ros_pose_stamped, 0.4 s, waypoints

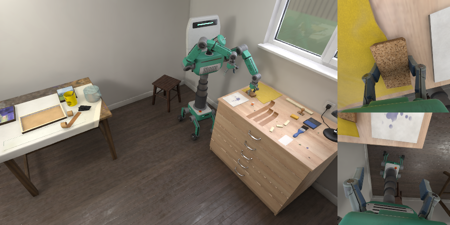R 399 45 1136, 0 0 -100, 0 -100 0, 116. L 568 279 919, -1 0 -100, -3 -100 0, 60. Base. Camera 1940 -1387 2310, -69 32 -66, 41 91 1
right_pose: {position: {x: 0.3990, y: 0.0451, z: 1.1357}, orientation: {x: 1.000, y: 0.000, z: -0.001, w: 0.001}}
right_gripper: {position: 0.1160}
left_pose: {position: {x: 0.5680, y: 0.2786, z: 0.9194}, orientation: {x: 1.000, y: -0.016, z: -0.003, w: 0.001}}
left_gripper: {position: 0.0602}
base: {forward: 0.0000, left: 0.0000, turn_left: 0.000}

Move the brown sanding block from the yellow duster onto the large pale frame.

right_pose: {position: {x: 0.3991, y: 0.0453, z: 1.1356}, orientation: {x: 1.000, y: 0.000, z: 0.000, w: 0.000}}
left_pose: {position: {x: 0.5689, y: 0.2788, z: 0.9390}, orientation: {x: 1.000, y: -0.012, z: -0.004, w: 0.001}}
left_gripper: {position: 0.0409}
